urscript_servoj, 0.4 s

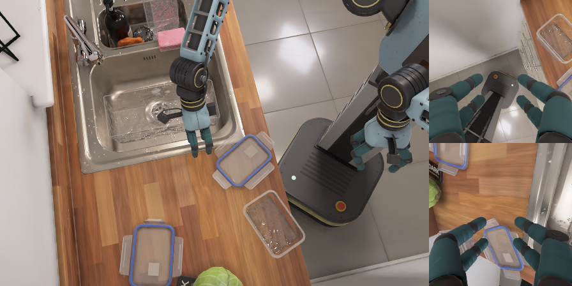R joints 41 92 -69 103 -73 40 -51, 436 -415 1016, 35 32 -88, -58 -66 -47, 40, tips 18 -28 131, 19 28 131, -19 28 131, -19 -28 131. L joints 112 -4 -99 113 -79 91 46, 291 -35 1164, 22 27 -94, 42 -89 -16, 49, tips 19 32 130, 19 -33 131, -19 -33 131, -19 33 131. Torso joints 870. Camera 681 -208 1972, -27 -17 -95, -54 84 0
servoj([0.7181, 1.6121, -1.2030, 1.7919, -1.2666, 0.6912, -0.8844]) # right
rq_move(165) # right
set_thumb([0.018, -0.028, 0.131]) # right
set_index([0.019, 0.028, 0.131]) # right
set_middle([-0.019, 0.028, 0.131]) # right
set_ring([-0.019, -0.028, 0.131]) # right
servoj([1.9565, -0.0626, -1.7353, 1.9650, -1.3789, 1.5936, 0.8083]) # left
rq_move(143) # left
set_thumb([0.019, 0.032, 0.130]) # left
set_index([0.019, -0.033, 0.131]) # left
set_middle([-0.019, -0.033, 0.131]) # left
set_ring([-0.019, 0.033, 0.131]) # left
set_torso([0.870])

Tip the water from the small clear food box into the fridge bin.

servoj([0.7581, 1.3942, -1.1563, 1.8477, -1.4487, 0.7855, -0.7050]) # right
rq_move(141) # left
set_thumb([0.019, 0.033, 0.130]) # left
set_middle([-0.019, -0.032, 0.131]) # left
set_ring([-0.019, 0.034, 0.131]) # left
